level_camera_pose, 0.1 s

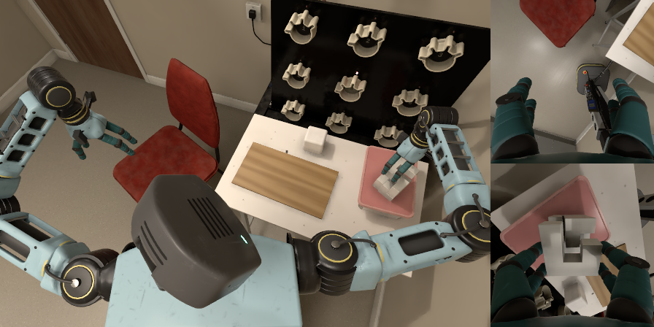R 422 833 435, -9 99 -8, -76 -12 -63, 73, tips 19 -44 131, 19 45 131, -19 45 131, -19 -44 131. L -418 609 409, 0 100 0, 100 0 4, 112, tips 19 66 131, 19 -66 131, -19 -66 131, -19 66 131. Base. Camera 1020, -7 87 49, 100 8 0
R606708359491599492424488437073t500500500i500500500m500500500r500500500 L395652352500600500600500504112t500500500i500500500m500500500r500500500 B500500500

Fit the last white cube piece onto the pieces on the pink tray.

R606710359492599492424488437058t500517499i500473497m500473497r500526497
